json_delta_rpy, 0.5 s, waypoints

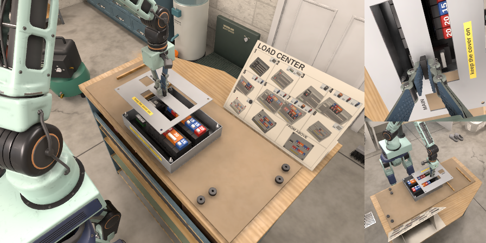R 485 158 149, 0 0 -100, -100 0 0, 12. Base. Camera 80 -432 774, 43 50 -75, 75 -66 -1

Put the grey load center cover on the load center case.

{"arm": {"position": {"x": -31.9, "y": -86.0, "z": -16.0}, "rotation": {"roll": 0.1, "pitch": 0.5, "yaw": 0.0}, "grip": 0.00}}
